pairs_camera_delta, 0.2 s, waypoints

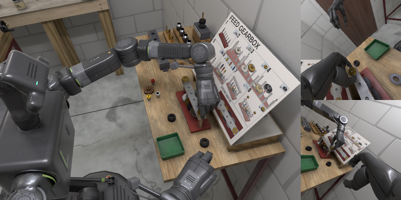R 137 199 633, 40 26 88, 49 -87 3, 51, tips 15 14 124, 23 79 126, 6 79 125, -10 40 66, -21 39 59. L 191 45 841, 10 66 74, -8 -74 67, 15, tips 15 -27 124, 15 -68 126, 6 -45 63, -10 -43 56, -22 -42 51. Base. Camera 782, -10 -66 -74

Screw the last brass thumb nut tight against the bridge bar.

R: position x=+0 y=+0 z=+0 rotation rx=-0.1 ry=+0.0 rz=+0.0 thumb thumb_x=+0 thumb_y=+1 thumb_z=+0 index index_x=+0 index_y=+1 index_z=-1 middle middle_x=+0 middle_y=-1 middle_z=+0 ring ring_x=+0 ring_y=+0 ring_z=+0 little little_x=+0 little_y=+0 little_z=-1 | L: position x=+0 y=+0 z=+0 rotation rx=-0.4 ry=-2.7 rz=-2.9 grip=+3 thumb thumb_x=+0 thumb_y=+3 thumb_z=+0 index index_x=+0 index_y=-2 index_z=+0 middle middle_x=+0 middle_y=+0 middle_z=+0 ring ring_x=+0 ring_y=+0 ring_z=+0 little little_x=+1 little_y=+1 little_z=+0 | base forward=+0 left=+0 turn_left=+0.0
